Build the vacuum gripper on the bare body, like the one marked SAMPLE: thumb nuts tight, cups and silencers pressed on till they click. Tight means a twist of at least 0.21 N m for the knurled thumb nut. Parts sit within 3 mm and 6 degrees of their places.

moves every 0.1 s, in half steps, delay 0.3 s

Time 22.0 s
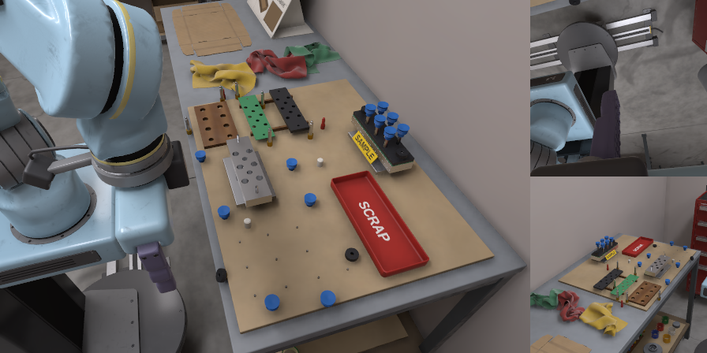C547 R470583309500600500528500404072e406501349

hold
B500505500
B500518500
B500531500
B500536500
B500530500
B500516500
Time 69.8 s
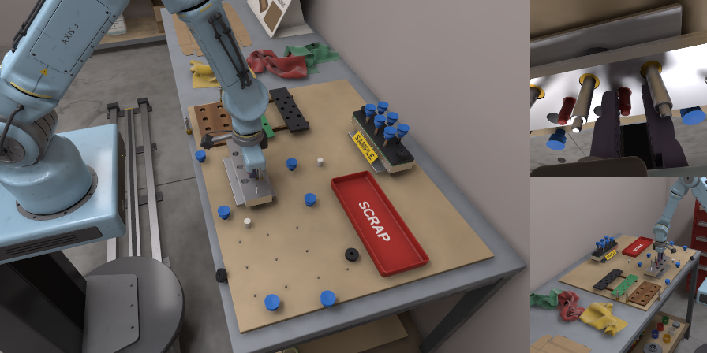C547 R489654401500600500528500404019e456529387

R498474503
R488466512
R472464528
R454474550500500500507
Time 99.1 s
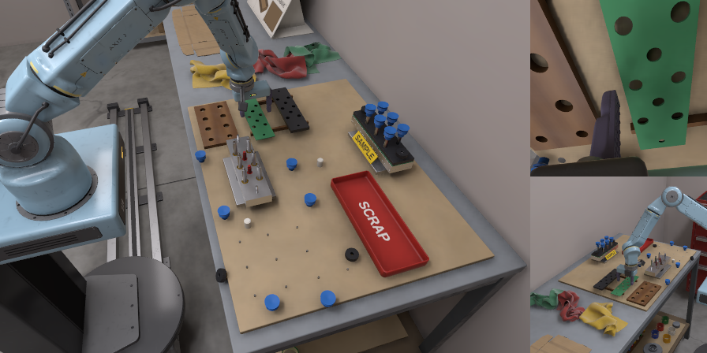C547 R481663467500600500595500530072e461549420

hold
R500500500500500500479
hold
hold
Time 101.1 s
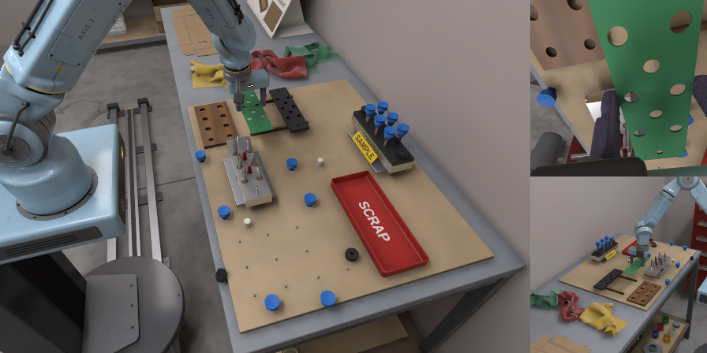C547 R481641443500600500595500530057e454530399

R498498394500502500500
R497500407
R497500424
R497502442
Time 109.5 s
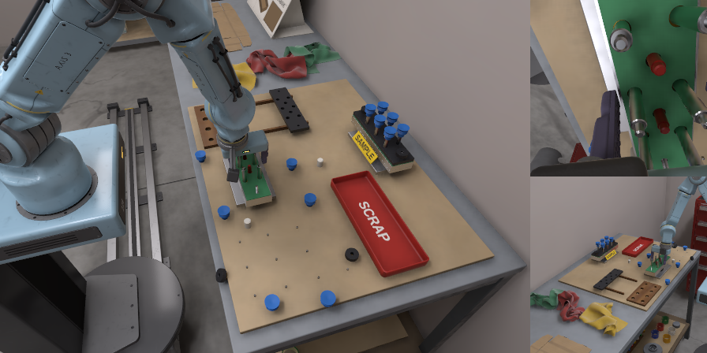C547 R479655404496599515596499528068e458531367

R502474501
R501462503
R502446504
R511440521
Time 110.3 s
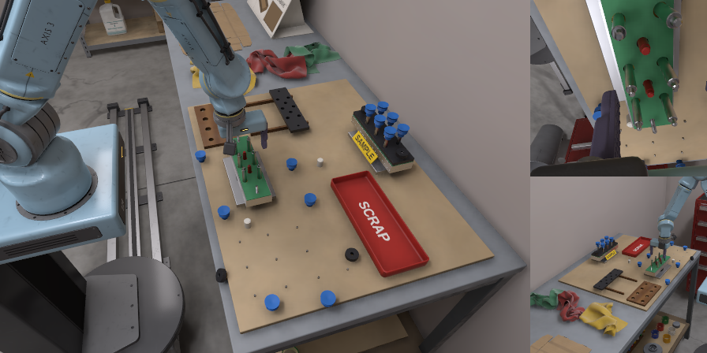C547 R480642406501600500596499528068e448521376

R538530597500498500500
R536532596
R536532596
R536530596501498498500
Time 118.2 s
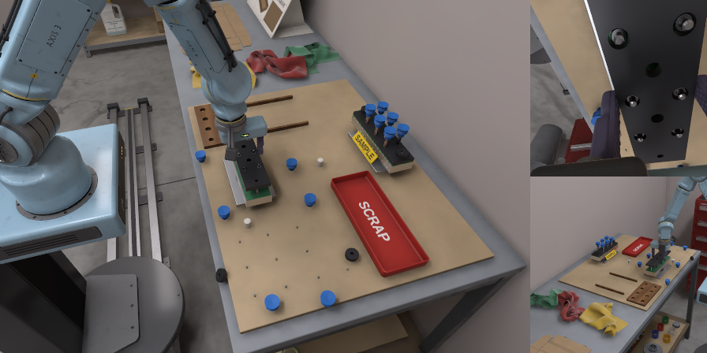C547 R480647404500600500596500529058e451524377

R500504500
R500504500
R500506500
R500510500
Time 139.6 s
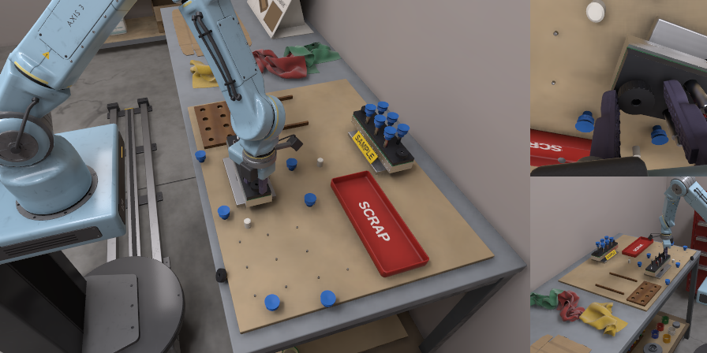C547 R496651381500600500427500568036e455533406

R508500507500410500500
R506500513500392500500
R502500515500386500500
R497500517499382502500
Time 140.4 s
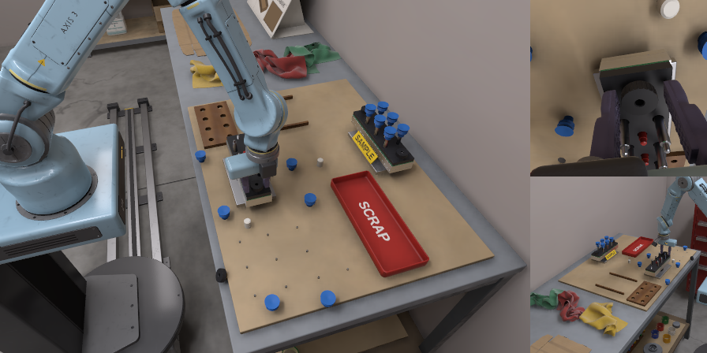C547 R497651385500600500410500456036e456530395

R484500504500384500500
R483500501500384500500
R482500499500384500500
R484500495500384500500
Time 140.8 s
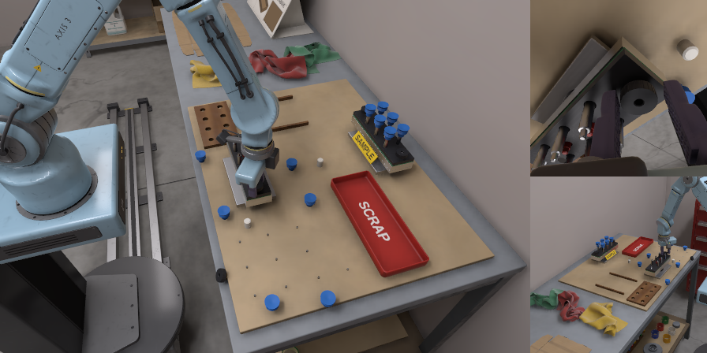C547 R494651387500600500478500403036e455528387

R485502491500386500500
R488500488500386500500
R490500485500384500500
R493500484500382500500
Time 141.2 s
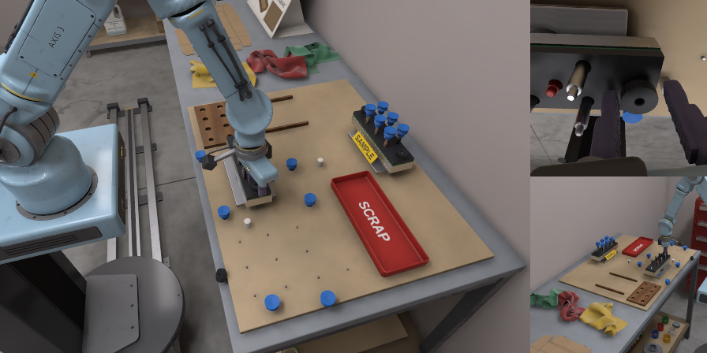C547 R491651387500600500561500421036e455527378

R499500483500384500500
R505500484500388500500
R507500488500406500500
R509500493500428500486
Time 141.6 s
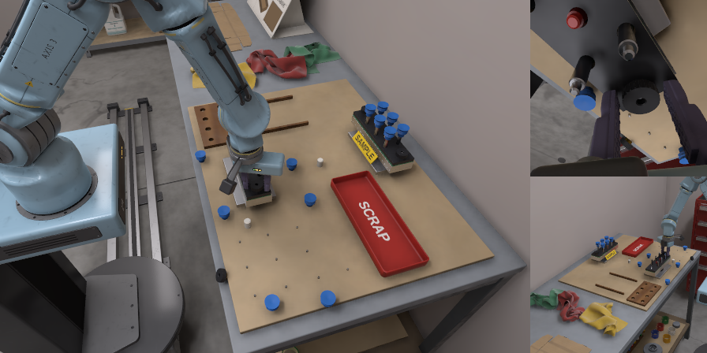C547 R489651384500600500600500496036e455527368

R504500498502460501500
hold
R498500499500500500500
R498500499
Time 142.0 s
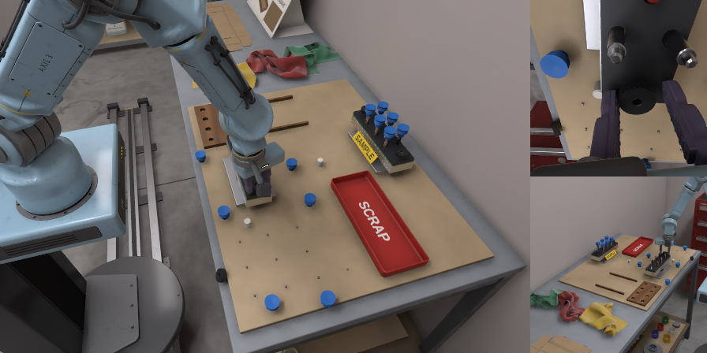C547 R490651381500600500582500557031e455530359

hold
R498500499500502500490
hold
hold
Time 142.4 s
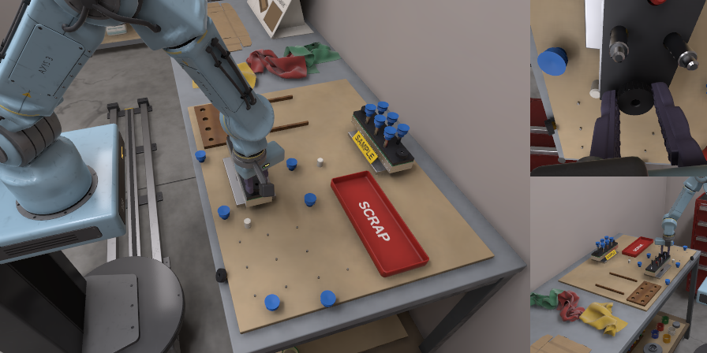C547 R491651382500600500581500559027e455530358

hold
R498500499500508500500
R496500502500534500500
R496500507500564500500
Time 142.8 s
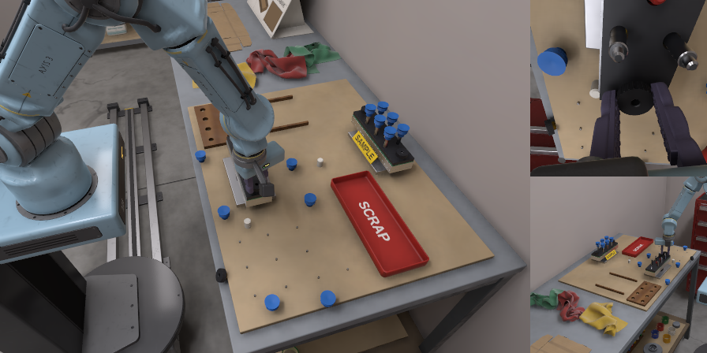C547 R491651382500600500581500558026e455530358

R497500510500592500500
R497500512500610500500
R499500513500616500500
R503500514500618500500
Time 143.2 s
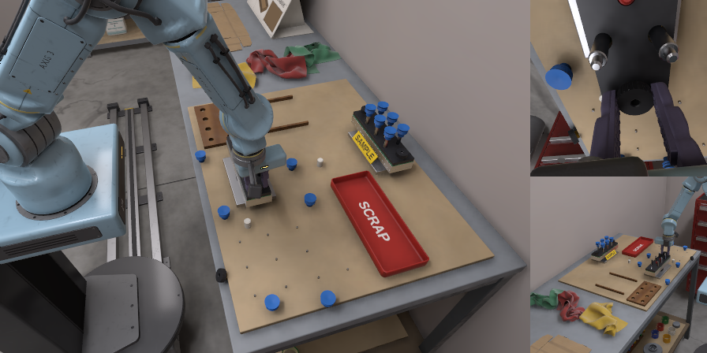C547 R490651383500600500596500529026e455529361

R506500513500616500500
R507500511500618500500
R511502509500618500500
R512502507500618500500
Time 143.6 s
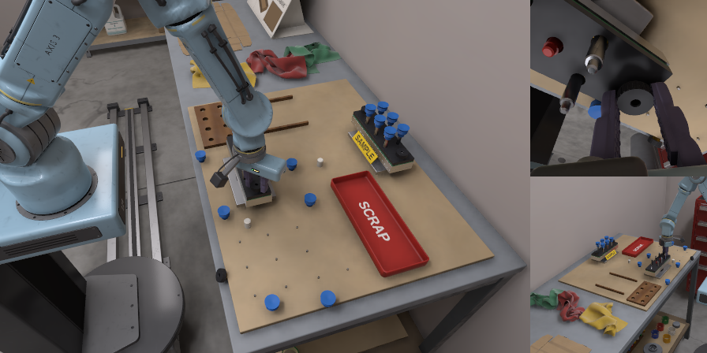C547 R490651385500600500589500455026e455527371

R514502504500616500500
R513500501500616500500
R513502498500618500500
R510502494500618500500
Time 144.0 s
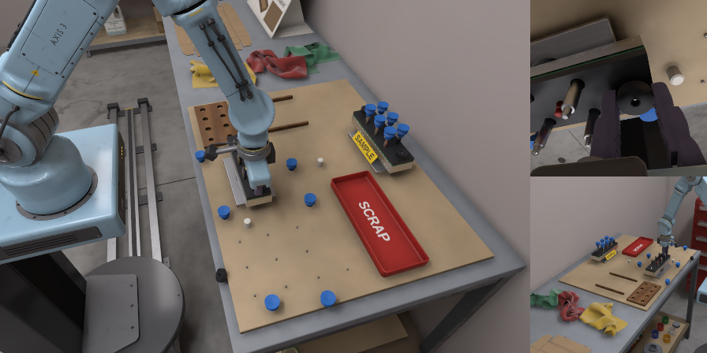C547 R493651387500600500511500401026e455527381

R510500492500614500500
R508500491500618500500
R504500489500620500500
R501500487500616500500
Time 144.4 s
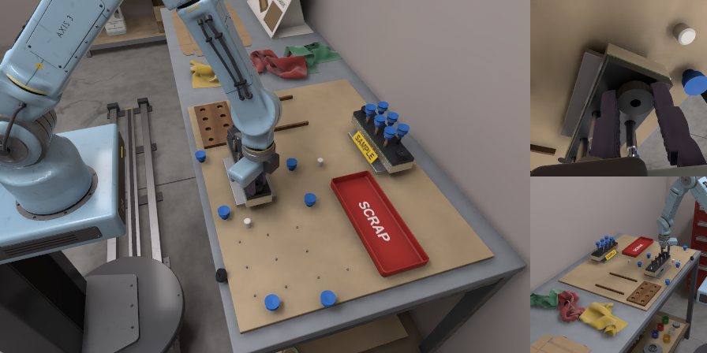C547 R496651386500600500431500428026e455529390

R498500487500616500500e501512533
R497500489500610500500
R496500491500594500500
R494500494500570500500
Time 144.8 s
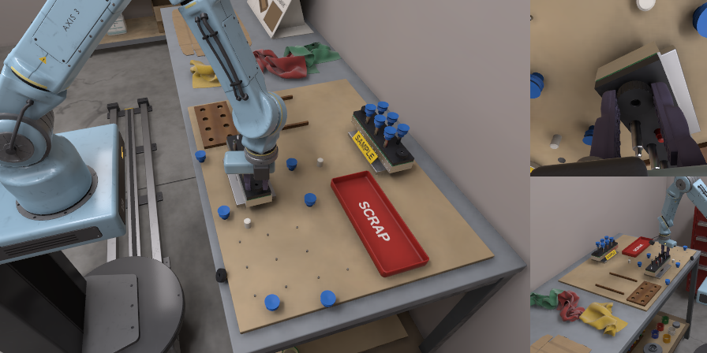C547 R497651383500600500400500509026e455531399

R497500498500540500500
R498500499500512500500
hold
hold
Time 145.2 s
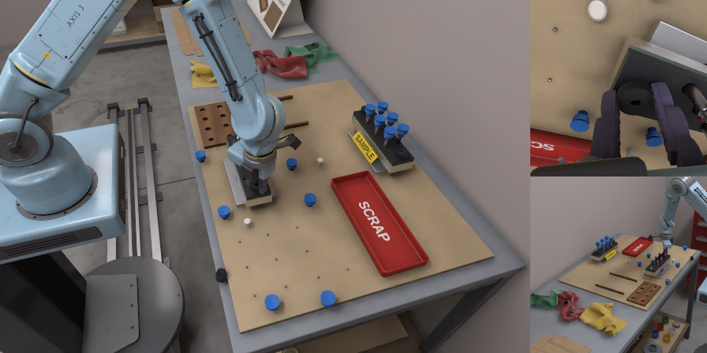C547 R496651381500600500425500566026e455533406

R500500500500498500515
R500500500500498500510
hold
hold
hold
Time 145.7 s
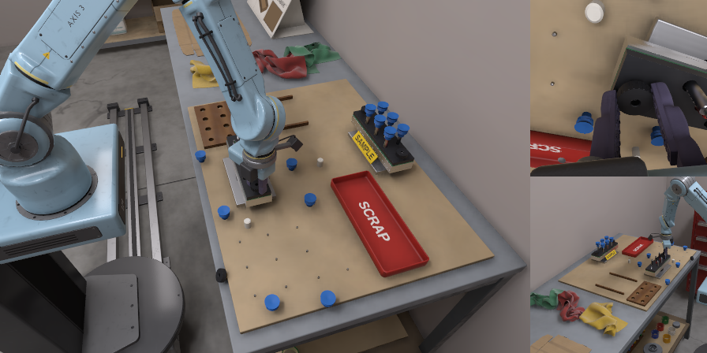C547 R496651381500600500427500568026e455533406

hold
hold
hold
R499500502500494500500
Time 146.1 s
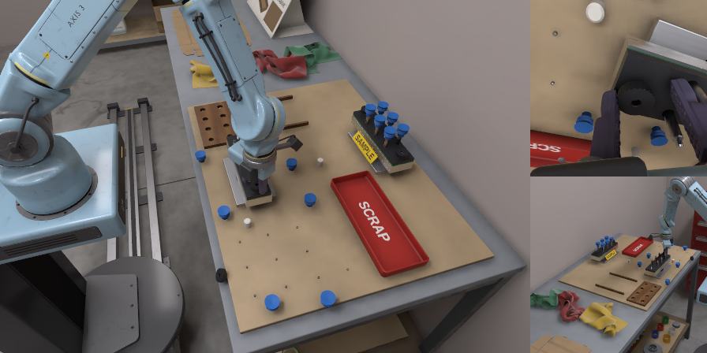C547 R496651381500600500426500567041e455533406

R503500502500468500500
R509500505500438500500
R510500511500410500500
R506500513500390500500
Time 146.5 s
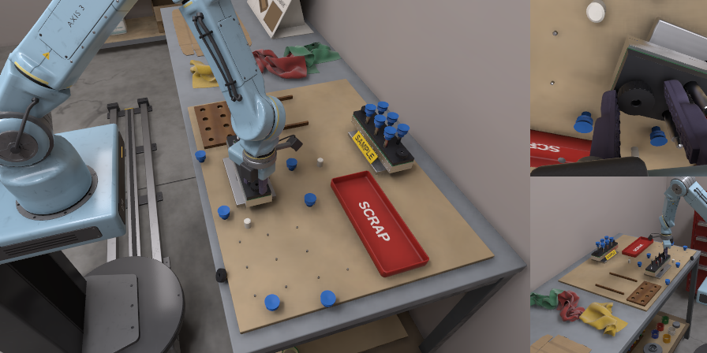C547 R496651381500600500425500566036e455533406

R501498514500386500500
R497498517500382500500
R494500518500382500500
R492500514500386500500
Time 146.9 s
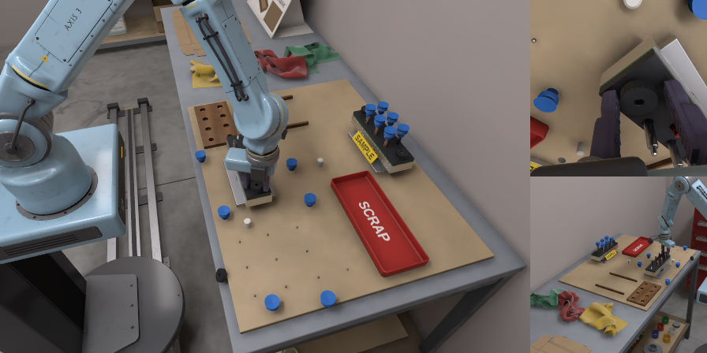C547 R497651383500600500400500510036e456531399

R488500512500384500500
R486498508500382500500
R484498504500382500500
R483500501500384500500
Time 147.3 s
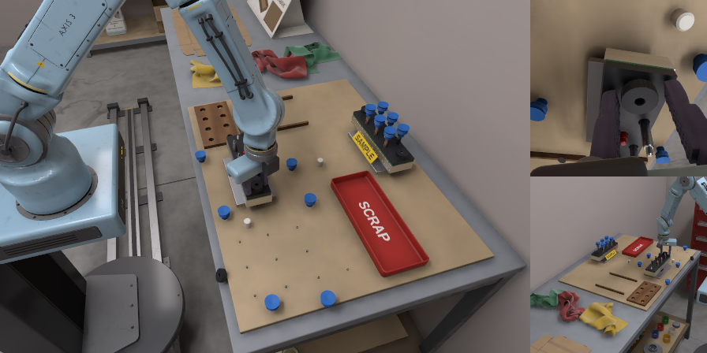C547 R496651387500600500429500430036e455529391

R483502497500386500500
R485502494500382500500
R486500489500384500500
R488500488500382500500
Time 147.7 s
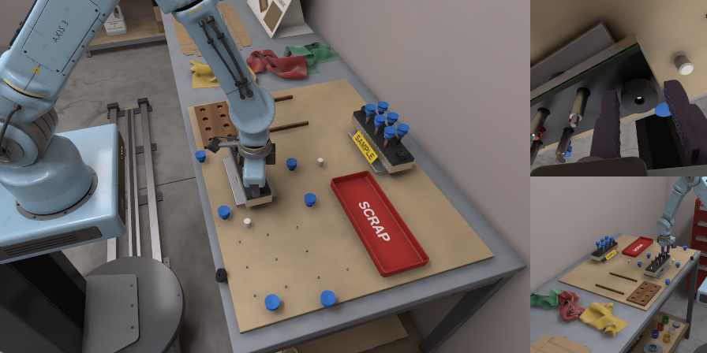C547 R493651388500600500499500400036e455527382

R492500486500384500500
R493502484500382500500
R497502482500384500500
R502500485500390500500
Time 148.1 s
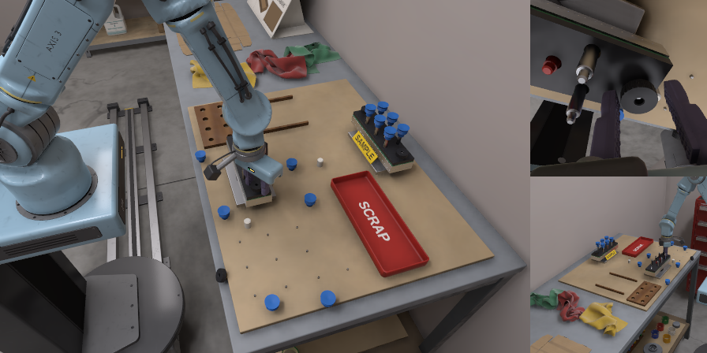C547 R490651386500600500583500444036e455527373

R507500488500408500500
R509500493500428500486
R505500496502462501500
hold
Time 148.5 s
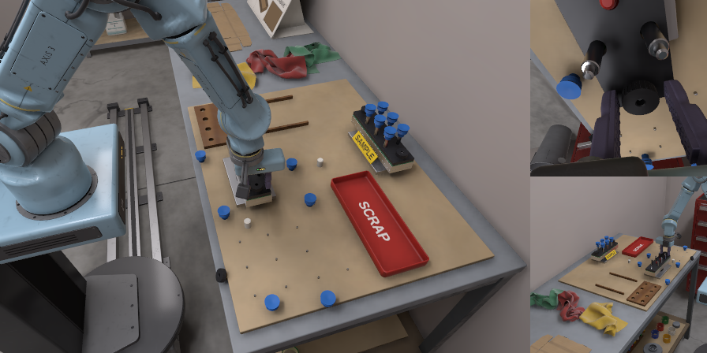C547 R489651382500600500596500527036e455529362

R500500500
hold
hold
R498500499500502500490
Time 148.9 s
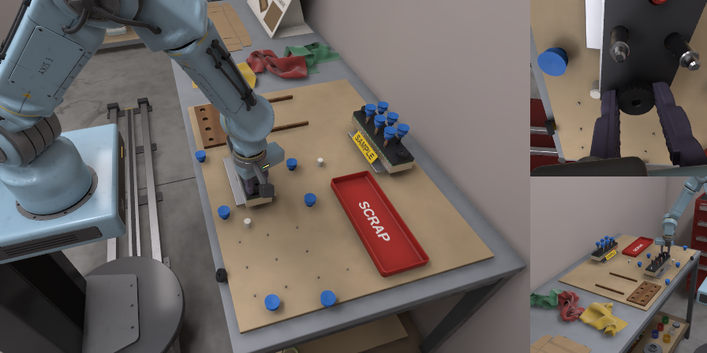C547 R490651381500600500581500559027e455530357

hold
hold
hold
R498500499500506500500
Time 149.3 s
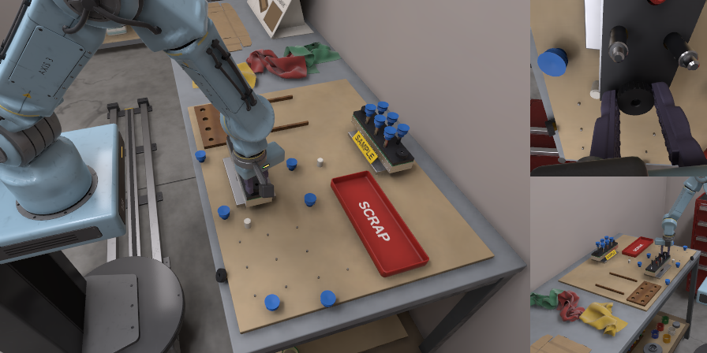C547 R491651382500600500582500558027e455530357

R496500502500532500500
R496500507500562500500
R497500510500590500500
R497500512500610500500
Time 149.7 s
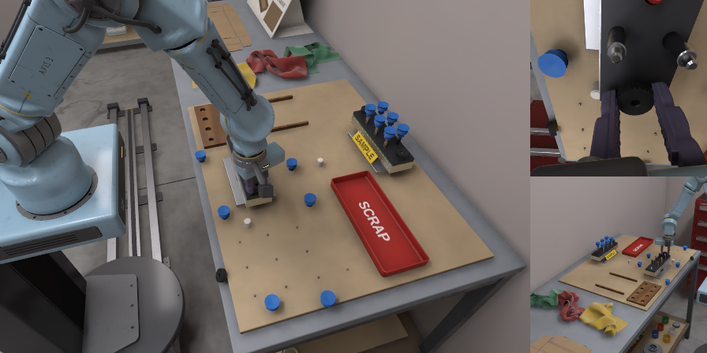C547 R490651382500600500584500554027e455530357

R501500514500618500500
R503502514499616502500
R506502513499616502500
R509502512499616502500
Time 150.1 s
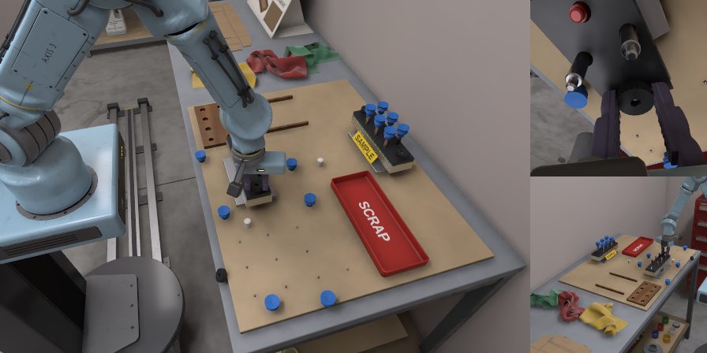C547 R490651384500600501599500486027e455528365

R511502509500616500500
R510502506500614500500
R512500503500618500500
R512500500500620500500
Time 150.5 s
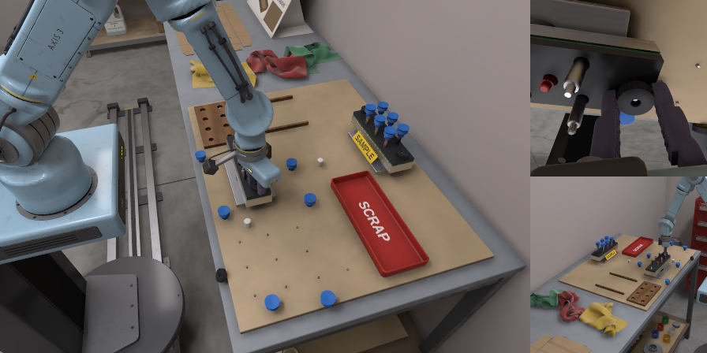C547 R491651386500600500561500420027e455527376

R511500497500616500500
R510500494500614500500
R510500492500616500500
R506502490502616501500
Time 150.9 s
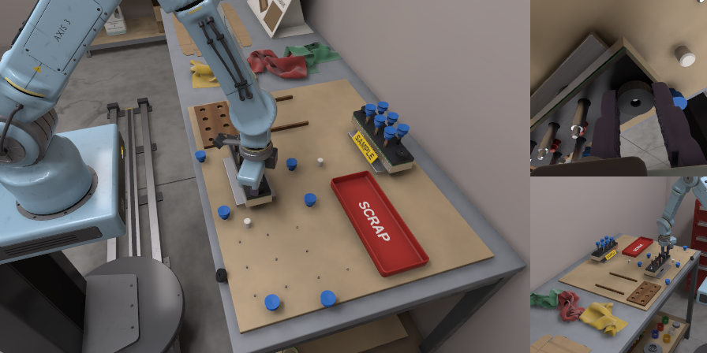C547 R494651387500600500467500406027e455528385

R503500488502616501500
R501500487500616500500
R498500485500616500500e500512535
R495500485500612500500e501512533
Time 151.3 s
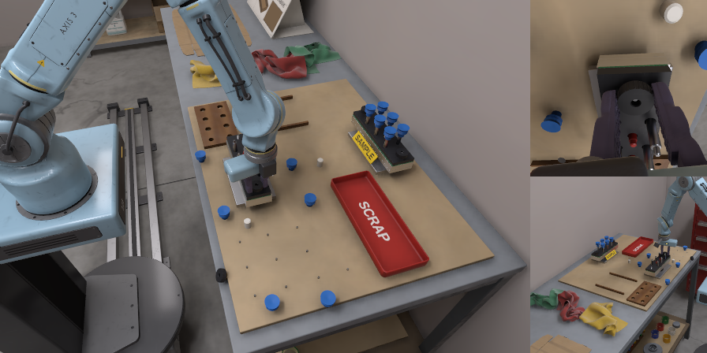C547 R496651385500600500411500455027e455530394

R495500488500596500500e499512532
R493500491500572500500
R496500495500540500500
hold
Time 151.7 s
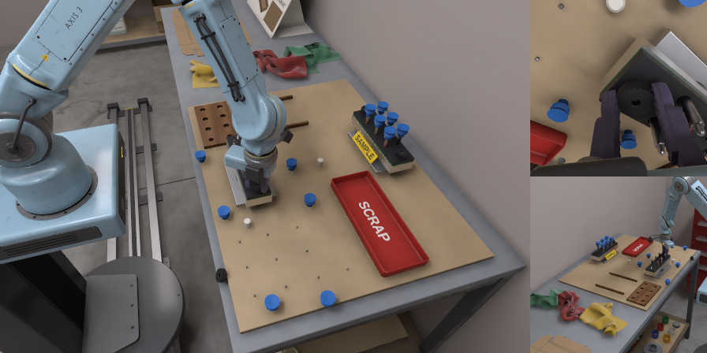C547 R496651382500600500412500547027e455532402

hold
R498500499500500500514
R498500499500500500509
hold
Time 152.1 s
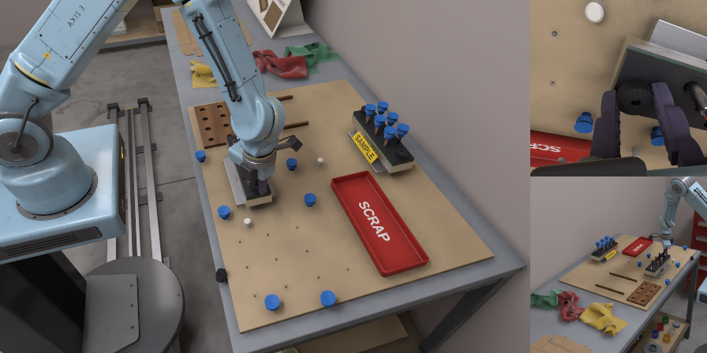C547 R496651381500600500426500568027e455533406

hold
R500500500500492500500
R504500500499468502500
R510500503499438502500
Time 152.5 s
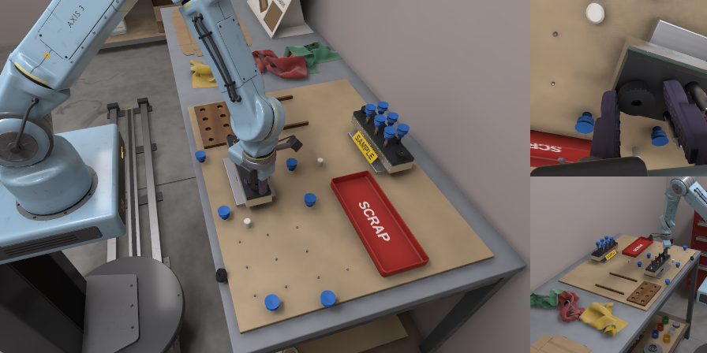C547 R496651381501600500427500568036e455533406

R510500511500408500500
R505498515500392500500
R501498517500386500500
R499500518500384500500
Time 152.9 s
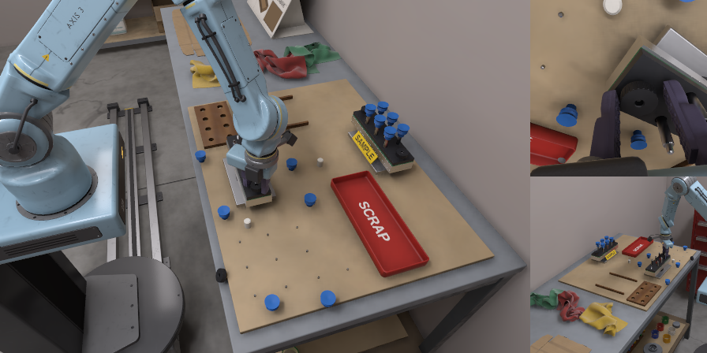C547 R497651381500600500412500548036e456533403

R495500516500382500500
R490500513500384500500
R486502512500382500500
R485500510500382500500
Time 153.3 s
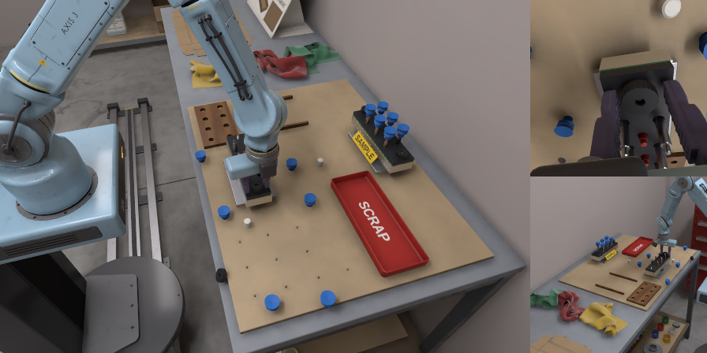C547 R497651385500600500406500466036e456530395

R485498505500384500500
R483500501500384500500
R482502499500386500500
R484500495500384500500
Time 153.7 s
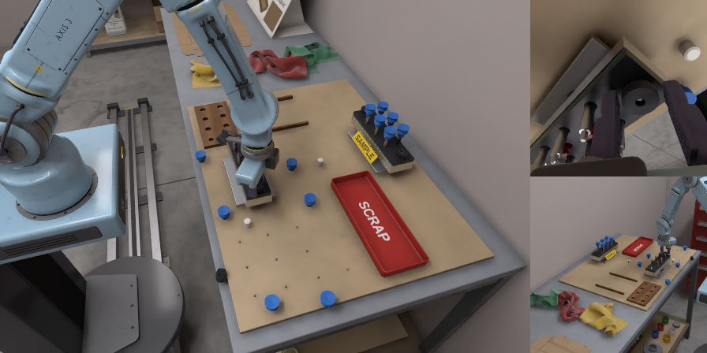C547 R494651388500600500478500402036e455528387

R485500491500384500500
R488500488500386500500
R492500486500384500500
R496500484500384500500
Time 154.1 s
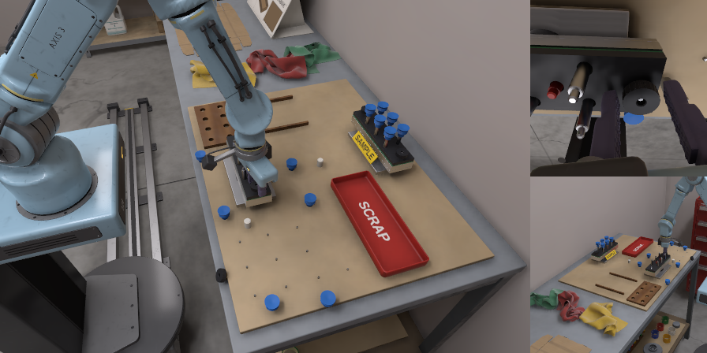C547 R491651387500600500561500421036e455527378

R499500483500386500500
R502500485500388500500
R505500487500406500500
R507500492500428500486
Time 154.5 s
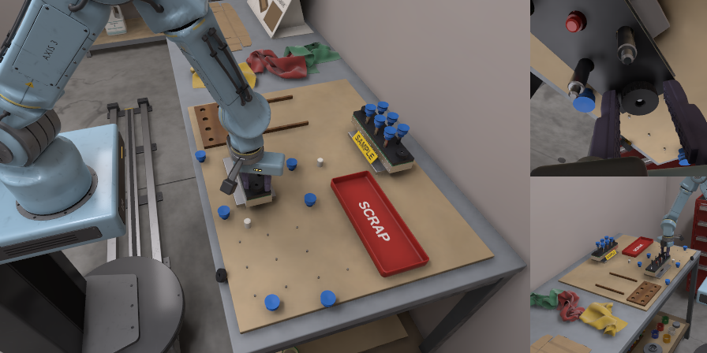C547 R489651384500600500600500497036e455528367

R505500496500462500500
hold
R500500500
hold
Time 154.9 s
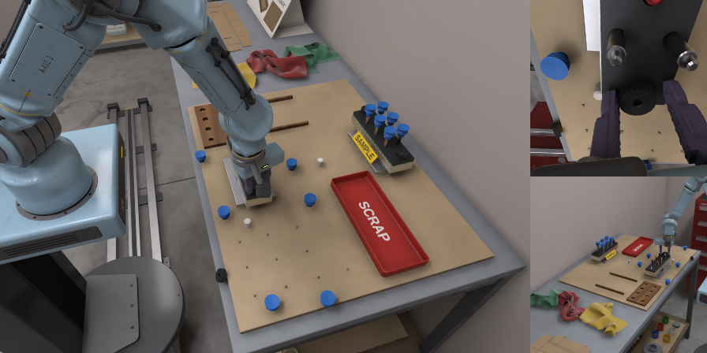C547 R490651382500600500583500556033e455530358

hold
R498500499500500500490
hold
hold
hold
